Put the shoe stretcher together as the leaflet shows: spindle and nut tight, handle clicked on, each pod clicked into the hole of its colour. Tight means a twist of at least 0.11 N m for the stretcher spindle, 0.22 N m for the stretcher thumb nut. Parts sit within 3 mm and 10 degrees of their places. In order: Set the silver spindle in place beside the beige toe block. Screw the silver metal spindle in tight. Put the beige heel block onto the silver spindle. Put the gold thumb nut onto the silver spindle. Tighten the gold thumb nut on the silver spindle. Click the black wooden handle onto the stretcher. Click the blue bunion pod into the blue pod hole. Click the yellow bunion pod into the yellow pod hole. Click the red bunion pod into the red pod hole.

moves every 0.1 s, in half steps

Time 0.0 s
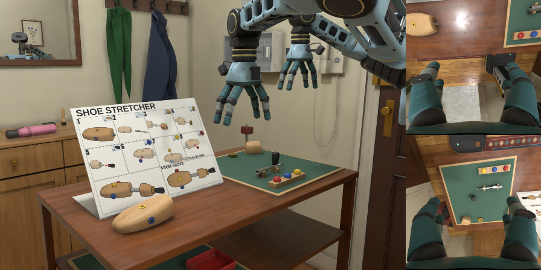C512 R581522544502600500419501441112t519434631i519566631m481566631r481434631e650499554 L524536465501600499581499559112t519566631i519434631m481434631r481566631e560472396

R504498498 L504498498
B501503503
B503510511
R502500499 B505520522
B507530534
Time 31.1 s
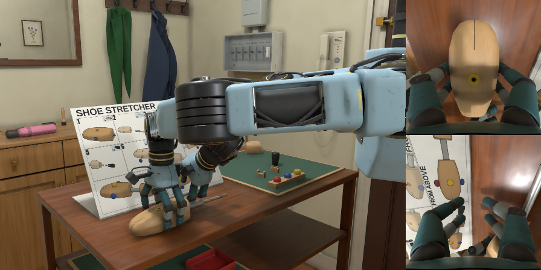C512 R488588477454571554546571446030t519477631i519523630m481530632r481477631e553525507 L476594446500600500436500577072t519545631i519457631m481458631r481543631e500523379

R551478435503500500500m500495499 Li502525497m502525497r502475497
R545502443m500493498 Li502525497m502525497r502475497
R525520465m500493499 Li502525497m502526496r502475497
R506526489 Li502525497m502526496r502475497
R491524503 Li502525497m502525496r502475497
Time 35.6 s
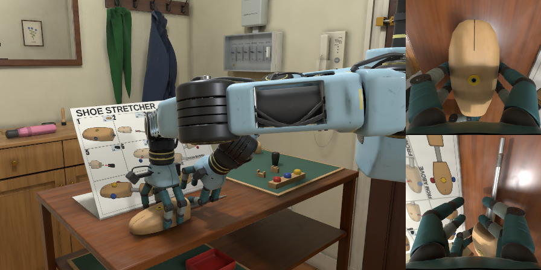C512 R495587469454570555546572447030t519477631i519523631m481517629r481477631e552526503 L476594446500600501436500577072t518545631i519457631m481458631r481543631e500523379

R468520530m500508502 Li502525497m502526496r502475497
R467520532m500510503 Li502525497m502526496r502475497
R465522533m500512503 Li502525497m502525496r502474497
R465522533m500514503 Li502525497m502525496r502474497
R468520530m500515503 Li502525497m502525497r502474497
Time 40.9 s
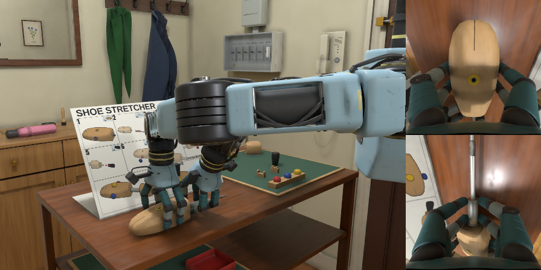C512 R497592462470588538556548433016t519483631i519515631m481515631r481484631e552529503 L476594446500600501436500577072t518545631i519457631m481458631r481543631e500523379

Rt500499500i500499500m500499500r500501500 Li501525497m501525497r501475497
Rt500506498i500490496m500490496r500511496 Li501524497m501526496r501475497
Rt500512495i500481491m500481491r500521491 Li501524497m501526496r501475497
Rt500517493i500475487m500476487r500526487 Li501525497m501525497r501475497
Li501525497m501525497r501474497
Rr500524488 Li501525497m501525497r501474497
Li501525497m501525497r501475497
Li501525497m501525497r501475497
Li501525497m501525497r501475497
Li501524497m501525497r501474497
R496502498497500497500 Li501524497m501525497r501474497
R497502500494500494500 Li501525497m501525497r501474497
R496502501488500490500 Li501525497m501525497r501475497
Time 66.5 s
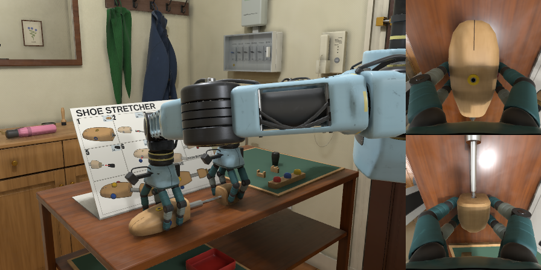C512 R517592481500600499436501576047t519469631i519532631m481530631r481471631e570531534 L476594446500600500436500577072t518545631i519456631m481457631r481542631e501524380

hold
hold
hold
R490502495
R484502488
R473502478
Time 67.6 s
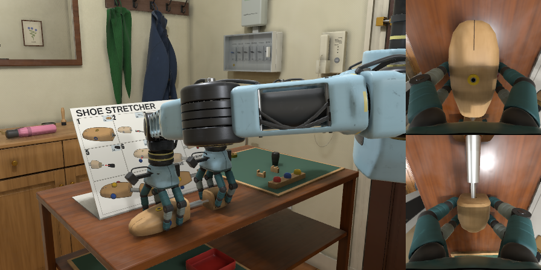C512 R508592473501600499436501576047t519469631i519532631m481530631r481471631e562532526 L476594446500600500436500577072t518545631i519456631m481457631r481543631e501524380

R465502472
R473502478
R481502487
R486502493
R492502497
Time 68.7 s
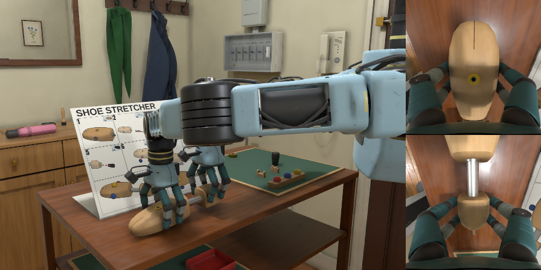C512 R503587470500600499436501577049t519468631i519533631m481530631r481470631e559529523 L476594446501600501436500577074t519545631i519456631m481457631r481543631e501524380

R552434606499548498500t500495500i500506500m500506500r500494500 L502508506t500505500i500495500m500495500r500504500
R573460627499560498500t500489500i500511500m500513500r500487500 L508502512t500513500i500487500m500486500r500514500
R586484638500572497500i500508500 L512502516t500510500m500487500
R591498641500580497500 L516502518t500506500i500492500m500491500r500509500
R592502642500586497500 L521502521i500498500m500497500
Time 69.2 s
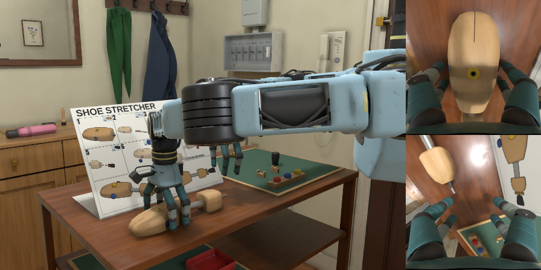C512 R518576495498600498473501596068t519457631i519542631m481541631r481459631e578525541 L478594448500600501436500577099t518558631i519443631m481443631r481557631e501524380

R588502644500590497500i500501500 L524502524
R581504647502594496500 L531500529t500499500
R569506652500596494500 L533500532
R553506658499598496500 L535498534502502499500
R537506664500598497500 L534500536
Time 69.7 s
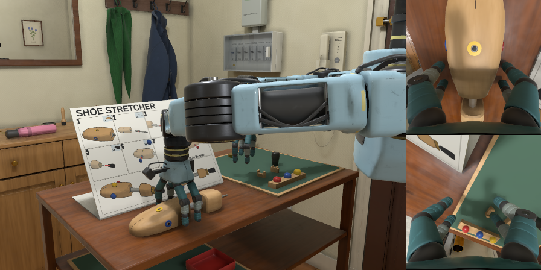C512 R534576525498600498537502593069t519457631i519542631m481543631r481457631e604523550 L485593453500600500436500577098t518557631i519443631m481442631r481557631e502524384

R518506667502598499500e575480507 L533500535
R504508666503596497500e545482503 L532500533
R489506666502594499500 L532500531
R477506666502590499500 L529502528
R470506667503584500500 L525502526
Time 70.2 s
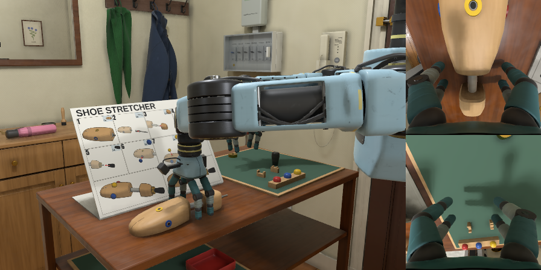C512 R537577559499600498587502550069t519457631i519542631m481543631r481457631e609522551 L493593460501600501437500578098t518557631i519443631m481442631r481557631e503524388

R468512664504578499500 L521502521
R468524652504570499500 L516502518
R471538637504558499500 L513500515
R477548605504542502500 L509500513
R485552571504526502500 L508502512
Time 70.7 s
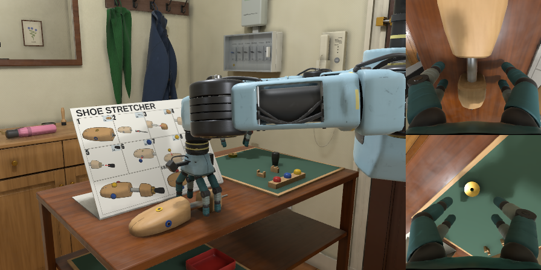C512 R532582588499600498600501505069t519457631i519542631m481543631r481457631e592524547 L497592463501600501437500577098t518557631i519443631m481442631r481557631e504524391

R490540540
hold
hold
hold
hold
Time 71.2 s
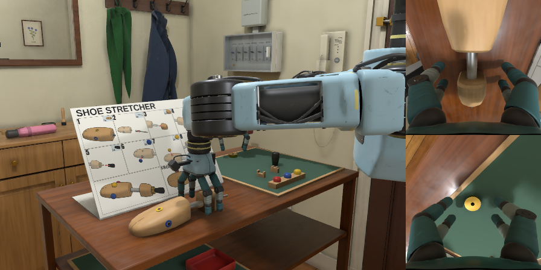C512 R532586593498600500600502500069t519457631i519542631m481543631r481457631e588526545 L498592464501600501437500578098t518557631i519443631m481442631r481557631e504524392

R491520505502500499500t500506500i500494500m500494500r500506500 L497504500502502499500t500494500i500506500m500505500r500494500
R490534506503500497500t500512500i500488500m500488500r500512500 L497506497502504499500t500488500i500512500m500511500r500488500
R490544506t500512500i500488500m500488500r500512500 Lt500488500i500512500m500511500
R490540506t500512500i500488500m500488500r500512500 L497506497500502500500t500489500i500511500m500511500r500489500
R490528506t500502500i500498500m500498500r500502500 Lt500489500i500511500m500511500r500489500
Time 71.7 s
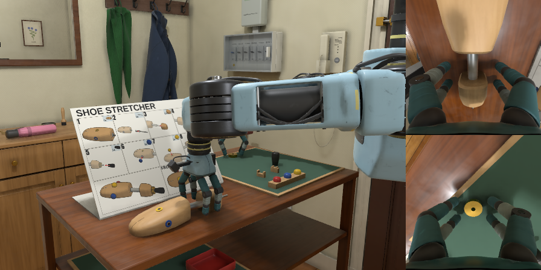C512 R531592593499600501600501500045t519470631i519531631m481531631r481469631e586528544 L498593463501600502438499579073t518544631i519454631m481453631r481546631e504524391

Rt500505499i500493499m500493499r500507499 Lt500489500i500512500m500511500r500488500
Rt500505500i500495500m500495500r500505500 L496502501495500497500t500495500i500510500m500511500r500489500
Rt500505500 L494502502491500492500t500496500i500505500m500504500r500495500
Rt500500501i500499500m500499500r500501500 L495502504489500491500i500504500m500505500r500496500
Rt500504499i500492498m500493498r500507498 L495502504489500491500t500495499i500506499m500505499r500495499
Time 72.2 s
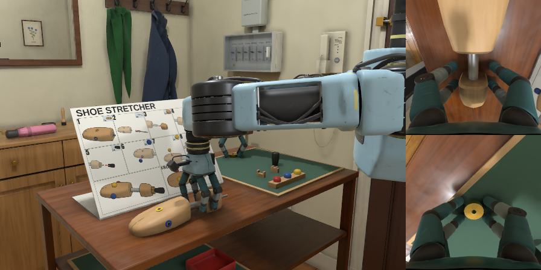C512 R531593593499600502600501500033t519476631i519525631m481525631r481475631e585529544 L498593463503600498438503579053t518534631i519466631m481464631r481535631e504524393

Rt500508498i500487497m500487497r500513497 Lt500490498i500514497m500514497r500485497
Rt500510497i500484496m500485496r500515496 Lt501500500i500500499m500502500r500499500
Rt500498501i500504501m500503501r500497501 Lt500503500i500497500
Rm500509503r500492503 Lt500505501
Rt500493502i500511503m500511503r500490503
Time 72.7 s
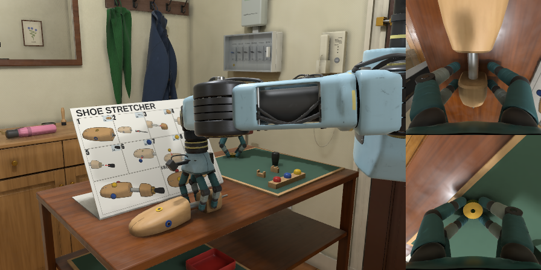C512 R531593593499600502600501500024t519479631i519519630m481520630r481480630e585529544 L498592464506600495438508578047t519532631i519469630m481466631r481534631e505524395

Rt500497500i500506501m500505501r500495501 Li500498501
Rt500505500i500496500m500495500r500504500 Lt500495500i500504501m500501500
Rt500505500m500494500 Lm500500499r500499500
Lt500495500i500505500
Rt500505500i500495500m500494500r500505500 Lt500495500i500505500
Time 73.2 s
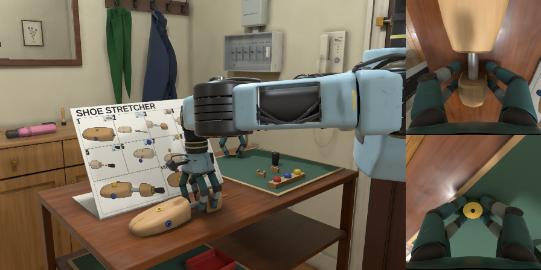C512 R531593593499600502600501500022t519481631i519519631m481520631r481481631e585529544 L498592464506600495438508578040t519528631i519472631m481466631r481534631e505524395

Rt500505500i500495500m500494500r500505500 Lt500495500i500505500
Rt500505500m500494500r500505500 Lt500495500i500505500
Rt500499500i500495500m500494500r500505500 Lt500495500i500505500m500500501
Rt500502499i500497499m500496498r500503499 Lt500495500i500505500
Rt500506498i500492497m500490496r500508497 Lt500495500i500505500
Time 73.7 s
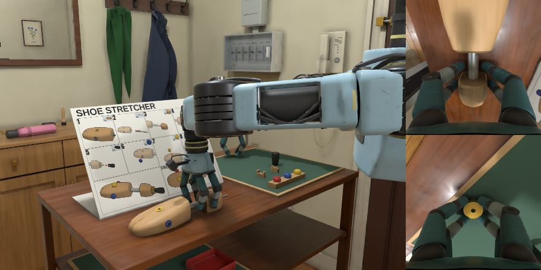C512 R531593593499600501600501500016t519483631i519515631m481516632r481484632e585528544 L498592464506600495438508578026t519520631i519479631m481465631r481534631e505524395

Rt500511496i500487495m500486494r500513494 Lt500495500i500505500
Ri500486494m500486494r500514494 Lt500495500i500505500
R494504505m500486494 Lt500495500i500505500
Lt500497500i500505500
Rt499508497i500488495 Lt500498499i500504498m500504499r500495499
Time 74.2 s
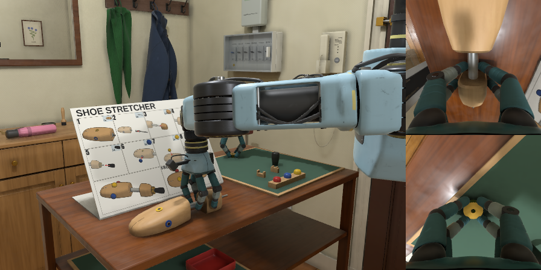C512 R531593593499600502600501500011t519486630i519513630m481514631r481486630e585529544 L498592464506600495438508578015t519515631i519484632m481465632r481533631e505524395

Lt500494497i500509496m500510498r500490498
Lt500490496i500515494m500516497r500484497
Lt500490496i500515494
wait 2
R493476501498496501500t499513494i500480490m500479490r500521490 L496498501502500499500t500486494i500522490m500523495r500477494
R491448492497488503500t499518491i500473484m500472484r500528484 L494494500502500496500t500481491i500529484m500532490r500468490
R491418463494464505500t499519491i500472484m500471484r500528484 L493488498505500493500t500480490i500530483m500532489r500468489
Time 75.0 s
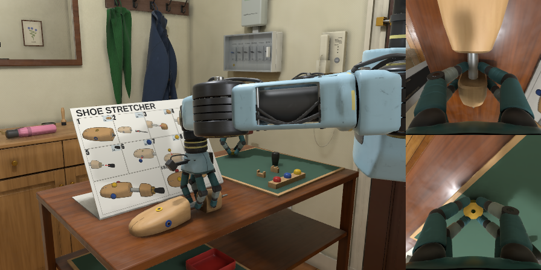C512 R531589592498600501600502503007t519488629i519512629m481513630r481487630e587527545 L498592464507600495438508578012t519513630i519486631m481468631r481531631e505524395

R492404430491438511500m500471483 L493484498506500492500
R496408398490414516500t499516492 L492480497508500491500m500532489r500468489
R501422380490402522500m500472484 L492478497509500489500
R504438374491398526500 L490474495511500488500
R506448376492398528500 L488470495512500487500
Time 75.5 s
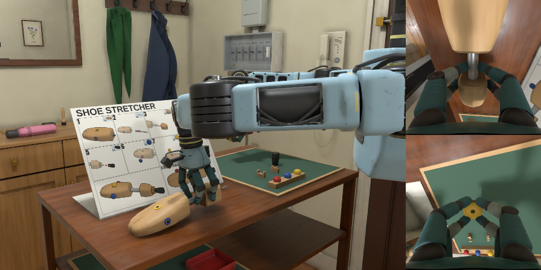C512 R530573574488599493584513553005t520490629i519511629m481512630r481487630e604522550 L498588463514599501439508579012t519513630i519485631m481468631r481531631e504524392

R505454381495398531500 L488468495512500484500
R506460386498396531500 L483466493512500484500
R505462390500398534500 L482466492514500483500
R503464391505398536500 L481464490515500481500
R500464391507400539500 L480462489515500481500
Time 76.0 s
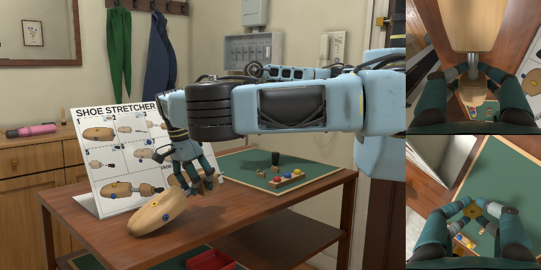C512 R531564550475595481524525594005t520490629i519511629m481511630r481487630e616520551 L496581462525596510440508580012t519513630i519485631m481468631r481531631e502524386

R498466391510402542500 L478462487514500480500
R493466392513402545500 L478462487515500481500
R487464394515404548500 L478464487515500481500
R482466394518406548500 L477468488515500481500
R479466394521408551500 L475470487515500481500
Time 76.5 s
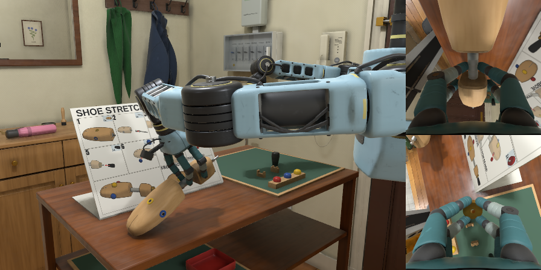C512 R529555526462587469448507585005t521490629i519511629m481511630r481487630e622519550 L492573459539590521441507580012t519513630i519485631m481468631r481531631e502524382

R473464393525410553500 L475474487514500483500
R470462393526412554500 L475474487512500484500
R465458390529414557500e498490501 L477478488511500485500e496496474
R462458387531414560500 L477480488511500485500
R456458382533418562500 L480482489509500486500
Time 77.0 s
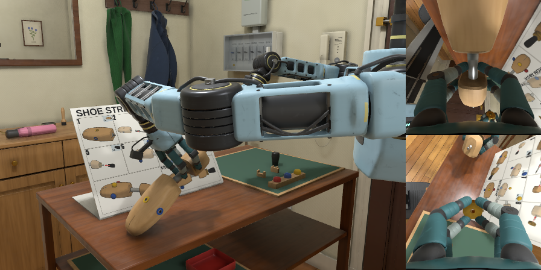C512 R523547503452578460414466537005t521490629i519511629m481511630r481487630e619519551 L489567456549583528442507581012t519513630i519485631m481468631r481531631e501524380

R450458379534420563500 L480484489509500489500
R442462373537426563500 L481486490508500491500
R438464371535432562500 L482488492508500491500
R441474384529446552500 L482490495506500492500
R450486403521460540500 L482492495506500492500
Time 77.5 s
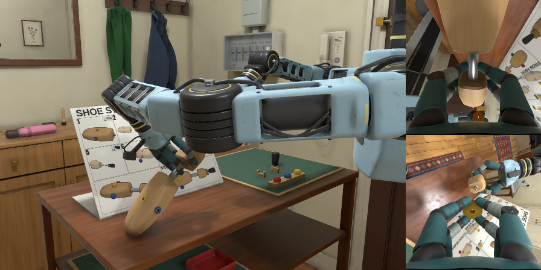C512 R513540479443568453430431485005t521490629i519511629m481510630r481487630e602521550 L487564455554577533442506581012t519513630i519485631m481468631r481531631e501525379

R459500429513476524500 L485494495
R468512451506488513500 L486496496503500495500
R478512472
L490500501
R493504495
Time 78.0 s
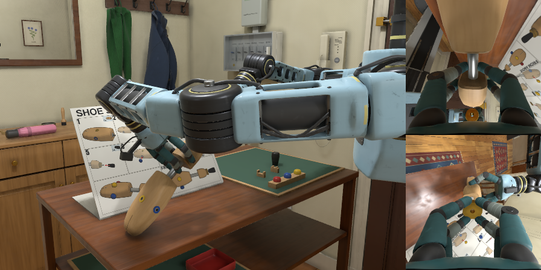C512 R508541471442565451437426477005t521490629i519511629m481510630r481487630e593523548 L486563454556575534442506582012t519513630i519485631m481468631r481531631e502525380

Lt500482491i500530482
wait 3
R493508498
R492512497500502500500
R489518494e504492502
R486518493501502502500
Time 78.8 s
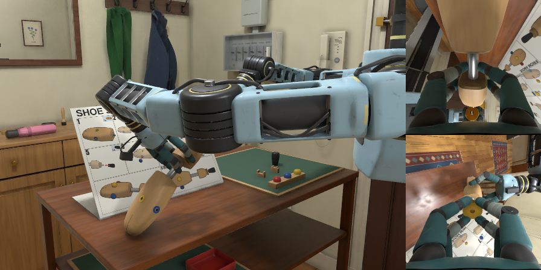C512 R507542470441565452437426478005t521490629i519511629m481510630r481487630e593523547 L486563454556575534442506581012t519513630i519486631m481468631r481531631e502525380

R488516492
R490512495
R492510497
R492508497
hold
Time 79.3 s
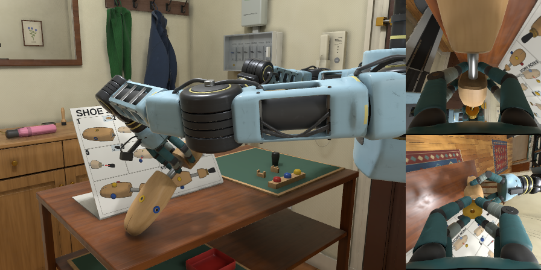C512 R506545469441565452437426477004t521490629i519511629m481510630r481487630e591523547 L486563454556575534442506581012t519513630i519486631m481468631r481531631e502525380

hold
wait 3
R494502500
R493504498
hold
R492506497
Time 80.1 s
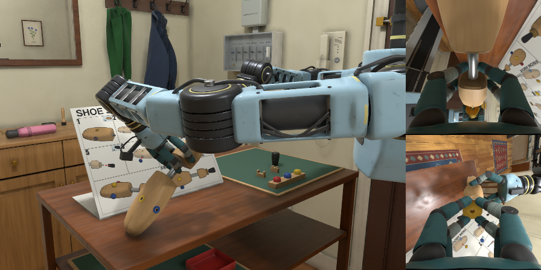C512 R505545469440565452437426477004t521490629i519511629m481510630r481487630e591523547 L486563454556575534442506581012t519513630i519486631m481468631r481531631e502525380

R490508495
R489510494
R489512491
R489512491
R489512491
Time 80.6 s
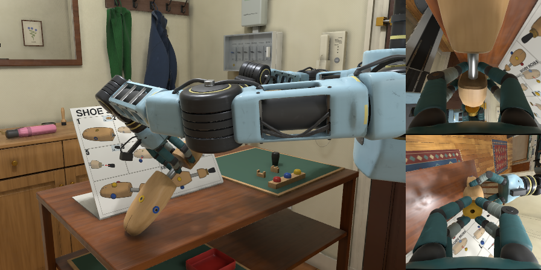C512 R504546467440565452437426477004t521490629i519511629m481510630r481487630e589524546 L486564454556575534442506581012t519513630i519486631m481468631r481531631e502525380

R488512492
R488512492
R488512492
R488512492
R488512492
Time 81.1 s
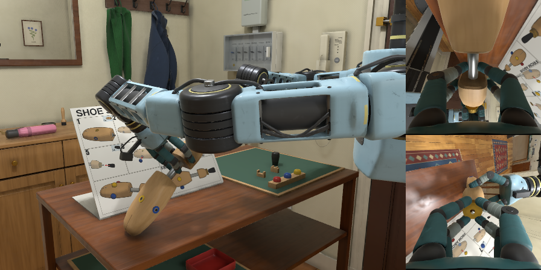C512 R502548466440565452437426477004t521490629i519511629m481510630r481487630e587525545 L486564454556575534442506582012t519513630i519486631m481468631r481531631e502525380

R488512492
R488512492
R498500501
hold
hold
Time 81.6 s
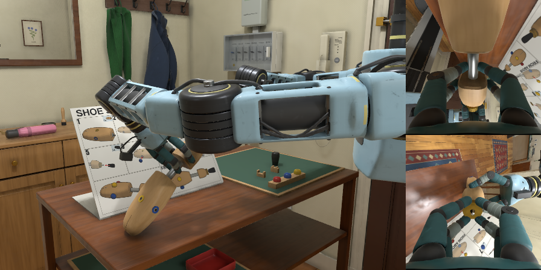C512 R502549465440565452437426477004t521490629i519511629m481510629r481487630e586525545 L486564454556575534443506582011t519513630i519486631m481468631r481531631e502525380

hold
L493502501
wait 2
R496502498
R493504498
Lt500483492r500467488
R492506497
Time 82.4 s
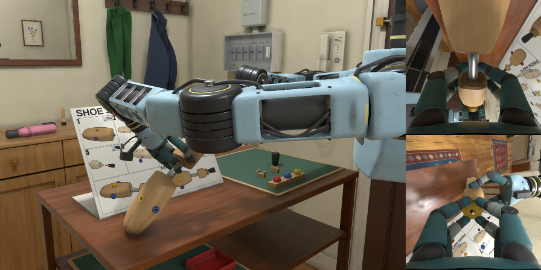C512 R501549465440565452437426477004t521490629i519511629m481510629r481487630e586525545 L486564454556575534443506582012t519513630i519486631m481468631r481531631e502525380

R492506497
R492506497
hold
R493506498
R495506497
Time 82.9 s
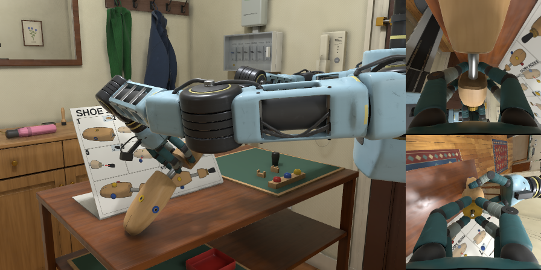C512 R501550465440565452437426477004t521490629i519511629m481510629r481487630e585526544 L486564454556575534442506582012t519513630i519486630m481468631r481531631e502525380

R493506495
R495504497
hold
hold
R496504498472528477500t498514493i500476486m500477486r500526485
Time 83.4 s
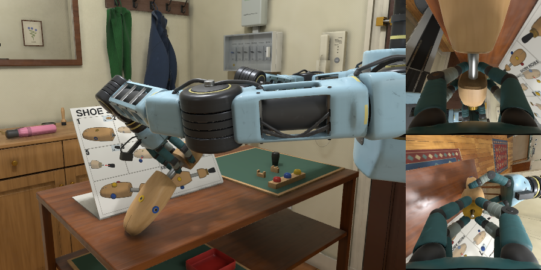C512 R500550465440565453437426478004t521490629i519511629m481510629r481487630e585526544 L486564454556575534442506582012t519513630i519486630m481468631r481531631e502525380

R496504498445558455500t498512494i500478488m500479488r500524487
R496504498422582438500t498511495i500480489m500480489r500522488
R494504500414590432500i500481490m500482490r500521489
R496504498411594429500t498510496i500482491m500482491r500520490
R496504498411594429500m500483491
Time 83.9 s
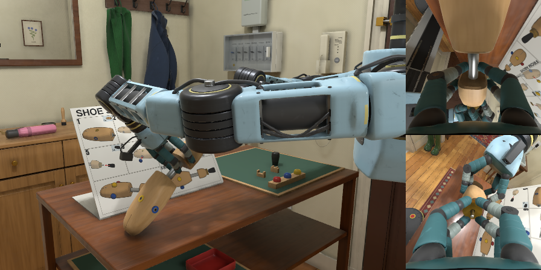C512 R500550465441564452421467552005t521490629i519511629m481510629r481487630e585529543 L486564454556575534443506582011t519513630i519486630m481468631r481531631e502525380

R496504498411594429500t498509496i500483492r500519491
R496504498413594430500m500483492
R496502498413594430500i500484492m500484492e507516499
R496502498413594430500
R495502497411594429500
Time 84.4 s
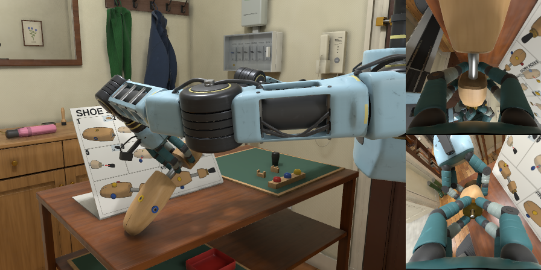C512 R499550466440563452466535587005t521490629i519511629m481511630r481487630e584534542 L485563453556575534443506582011t519513630i519486630m481468631r481531631e502525380

R496502498411594429500
R496502498411594429500
R494502500413594430500e505518496
R494502500413594430500
R494502500411594429500
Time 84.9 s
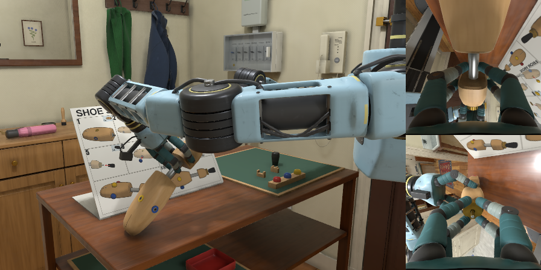C512 R500551466439563452545577545005t521490629i519511629m481511630r481487630e584539541 L485563454556575534442506582011t519514630i519486630m481468631r481531631e502525380

R493502498411594429500
R495502497413594427500 Li500528484
R496502498413594427500
R496504498413596427500
R494502500413596430500
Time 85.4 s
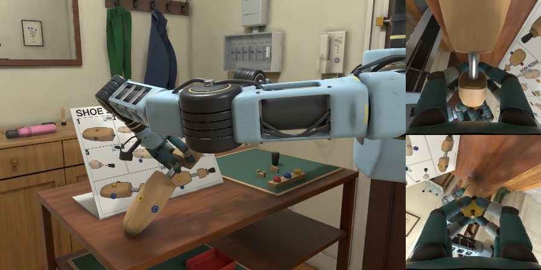C512 R500551466439564453579545458005t521490629i519511629m481511630r481487630e584544538 L485563454556576534442506582011t519514630i519486630m481468631r481531631e501525380

R494502500413596430500e504526489
R494502500413594430500
R494504500411594429500
R494504500411594429500
R494504500415590430500
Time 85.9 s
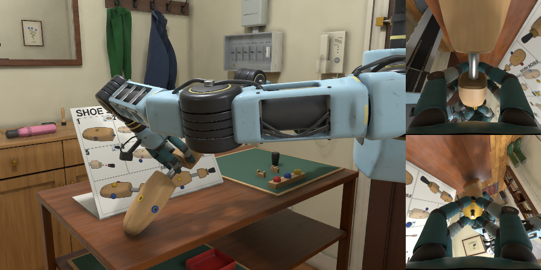C512 R501551465439564453527462412005t521490629i519511629m481511630r481487630e584551535 L486564454556575534442506582011t519514630i519486630m481468631r481531631e502525380

R494502500429576440500
R494502500445558455500
R496504498468536472500
hold
hold
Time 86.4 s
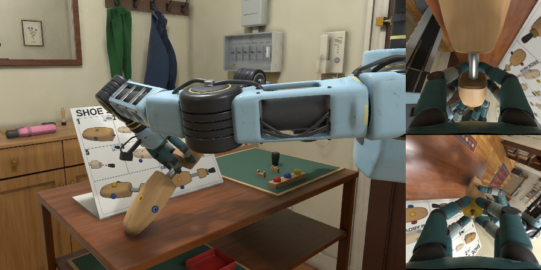C512 R500551465440565454487435425005t521490629i519511629m481511629r481487630e583555531 L486564454556575534442506582011t519514630i519486630m481468631r481531631e502525380

R497502500499500498500
hold
hold
hold
R497502500501498502500t499507497i500486493m500486493r500516493
R498500501504496502500t499499500i500495498m500496498r500506497
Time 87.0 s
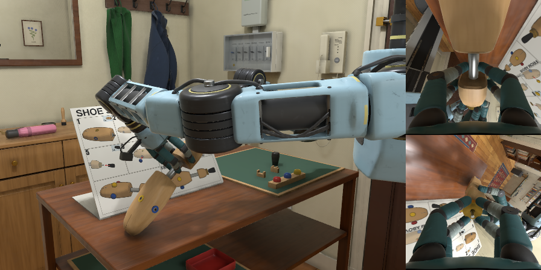C512 R501551465440565453487435425006t521490629i519512629m481511629r481487630e583555531 L486564454556575534442506582011t519514630i519486630m481468631r481531631e502525380

R500500503514484509500t499491502i500506501m500507501r500495501
R498500501526470520500t499489502i500510502m500511502r500491501
R498502501547448539500t498489502i500511502m500512502r500491501
R497502500566430551500t498492501i500510501m500510501r500492501e509466529
R497502500578418562500t498498500i500504500m500504500r500497500
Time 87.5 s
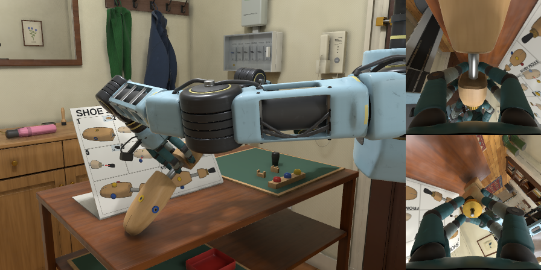C512 R501551465440565454524459412030t519476631i519523631m481523631r481477631e584552533 L486564454556575534442506581011t519514630i519486630m481468631r481531631e502525380

R496504501583412565500i500501500m500501500
R497504500585410567500t500502500i500499500m500499500r500501500
R497502500586408568500
R497502500586408568500i500499500m500499500
R496502501585408567500
